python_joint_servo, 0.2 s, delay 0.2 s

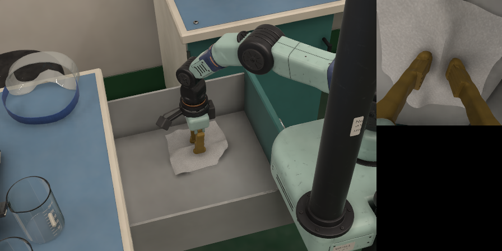R joints -42 76 58 0 46 -48, 346 259 16, 0 0 -100, 100 0 0, 21. Torso joints 580. Camera -449 408 889, 70 -11 -71, -23 -97 -7
arm.servo_j([-0.735, 1.334, 1.007, 0.002, 0.797, -0.841])
arm.gripper.move(0.021)
torso.move(0.580)

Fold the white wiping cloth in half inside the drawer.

arm.servo_j([-0.735, 1.346, 0.997, 0.001, 0.795, -0.841])
arm.gripper.move(0.018)
